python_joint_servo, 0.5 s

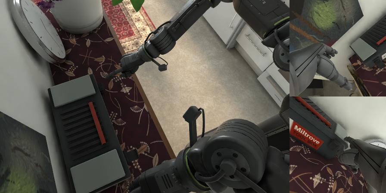R joints 28 96 -47 112 43 -31 59, 488 -469 150, 22 -3 -97, 96 -16 23, 0, tips 26 70 74, 23 121 81, 4 34 53, -8 32 50, -15 23 59. L joints 116 3 -96 76 81 -81 74, 563 -86 362, 0 0 -100, -100 0 0, 81, tips 13 10 103, 18 -89 104, 3 -90 105, -11 -90 102, -24 -88 86. Torso joints 680. Camera 596 -83 783, -19 -39 -90, -92 40 2
right.servo_j([0.484, 1.674, -0.829, 1.951, 0.758, -0.533, 1.022])
right.gripper.move(0.000)
right.move_thumb(0.026, 0.070, 0.074)
right.move_index(0.023, 0.121, 0.081)
right.move_middle(0.004, 0.034, 0.053)
right.move_ring(-0.008, 0.032, 0.050)
right.move_little(-0.015, 0.023, 0.059)
left.servo_j([2.024, 0.053, -1.678, 1.327, 1.409, -1.412, 1.298])
left.gripper.move(0.081)
left.move_thumb(0.013, 0.010, 0.103)
left.move_index(0.018, -0.089, 0.104)
left.move_middle(0.003, -0.090, 0.105)
left.move_ring(-0.011, -0.090, 0.102)
left.move_little(-0.024, -0.088, 0.086)
torso.move(0.680)

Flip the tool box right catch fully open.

right.servo_j([0.484, 1.607, -0.848, 1.911, 0.626, -0.538, 1.107])
right.move_thumb(0.025, 0.070, 0.074)
right.move_index(0.023, 0.120, 0.082)
right.move_little(-0.015, 0.027, 0.051)
left.servo_j([2.024, 0.053, -1.678, 1.327, 1.410, -1.412, 1.297])
